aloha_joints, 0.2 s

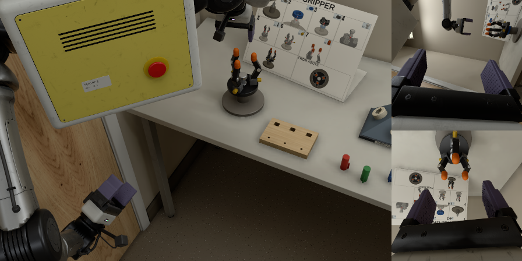R joints 3 77 -33 139 45 -81 -88, 303 -368 324, 18 -12 -98, 57 82 0, 80. L joints -57 1 -4 92 123 -91 105, -28 69 208, 38 -84 37, 37 -23 -90, 94. Torso joints 601. Base. Camera -722 17 1100, 66 -15 -73, -31 -95 -9
[-0.988, 0.018, -0.074, 1.601, 2.143, -1.593, 1.839, 1.00, 0.045, 1.347, -0.581, 2.428, 0.793, -1.419, -1.530, 0.85, 0.601, 0.000, 0.000, 0.000]

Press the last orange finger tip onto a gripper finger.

done
